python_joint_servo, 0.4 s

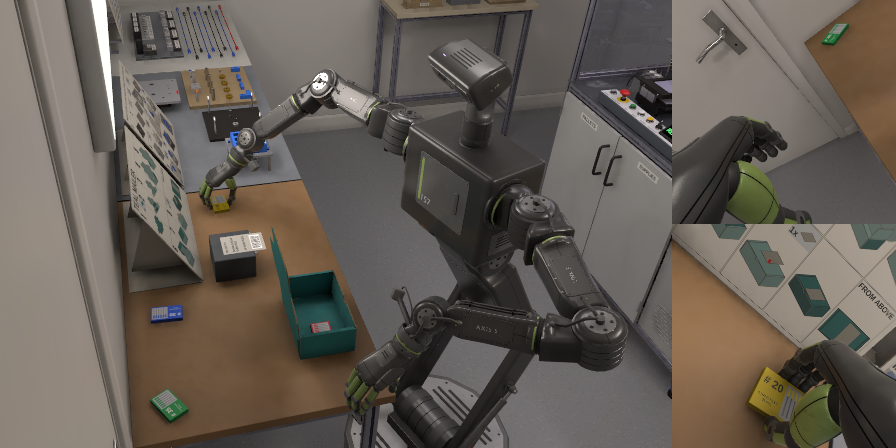R joints 101 91 -147 65 157 -19 -59, 334 -691 14, 0 0 -100, 97 -23 0, 44, tips 16 22 124, 21 80 125, 4 81 125, -13 81 122, -27 81 109. L joints 84 68 -96 124 52 -59 57, 450 242 152, -2 0 -100, -98 18 2, 72, tips 15 -3 125, 21 -90 125, 4 -90 125, -12 -91 122, -27 -93 108. Torso joints 472. Base. Camera 1071 961 1278, -46 -65 -60, -83 55 4
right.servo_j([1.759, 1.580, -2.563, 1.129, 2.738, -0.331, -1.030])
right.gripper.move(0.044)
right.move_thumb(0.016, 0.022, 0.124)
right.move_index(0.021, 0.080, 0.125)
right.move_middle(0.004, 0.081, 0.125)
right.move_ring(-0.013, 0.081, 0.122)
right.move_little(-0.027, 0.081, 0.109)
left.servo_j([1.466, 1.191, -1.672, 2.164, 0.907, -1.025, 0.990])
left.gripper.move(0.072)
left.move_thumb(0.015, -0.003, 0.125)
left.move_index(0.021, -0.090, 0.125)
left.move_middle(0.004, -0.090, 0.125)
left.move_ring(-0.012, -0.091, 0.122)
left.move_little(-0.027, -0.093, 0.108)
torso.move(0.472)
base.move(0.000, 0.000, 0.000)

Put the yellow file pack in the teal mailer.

right.servo_j([1.762, 1.626, -2.478, 1.161, 2.508, -0.358, -0.860])
right.gripper.move(0.028)
right.move_thumb(0.016, 0.039, 0.120)
right.move_index(0.021, 0.068, 0.123)
right.move_middle(0.004, 0.070, 0.124)
right.move_ring(-0.013, 0.076, 0.121)
right.move_little(-0.028, 0.075, 0.109)
left.servo_j([1.466, 1.193, -1.672, 2.165, 0.906, -1.024, 0.990])
left.move_index(0.021, -0.091, 0.125)
